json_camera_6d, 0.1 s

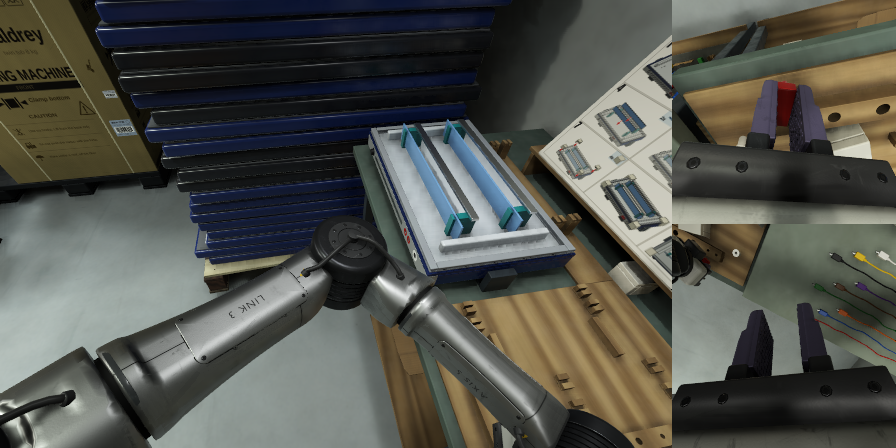R 331 306 48, 27 41 87, 72 52 -46, 25. L 225 352 453, -15 64 76, 23 -72 65, 15. Base. Head 44 48. Camera 623, 0 -67 -74
{"right": {"position": [0.331, 0.306, 0.048], "rotation": [0.638, -0.755, 0.152, 0.720, 0.515, -0.464], "gripper": 0.025}, "left": {"position": [0.225, 0.352, 0.453], "rotation": [-0.962, -0.269, 0.041, 0.229, -0.721, 0.654], "gripper": 0.015}, "base": [0.000, 0.000, 0.000], "head": [0.761, 0.840]}

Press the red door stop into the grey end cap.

{"right": {"position": [0.331, 0.306, 0.048], "rotation": [0.638, -0.755, 0.152, 0.720, 0.516, -0.464], "gripper": 0.025}, "left": {"position": [0.225, 0.330, 0.441], "rotation": [-0.956, -0.254, 0.148, 0.288, -0.701, 0.653], "gripper": 0.000}, "base": [0.000, 0.000, 0.000], "head": [0.759, 0.840]}
